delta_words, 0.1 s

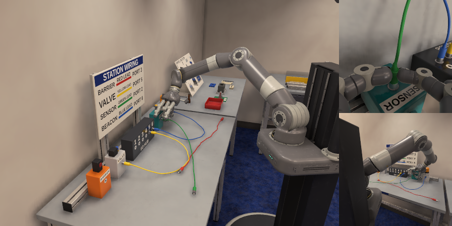R -19 639 1408, -28 78 -55, -25 -62 -75, 5, tips 0 -17 156, 30 95 176, 0 12 159, -30 95 177. Base. Camera 699, 0 39 92, 100 -1 0

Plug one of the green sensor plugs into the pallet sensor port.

R left 5 up 1 away 2 tipaway 0 close 5t500514492i500500500m500478486r500500499 B500500500
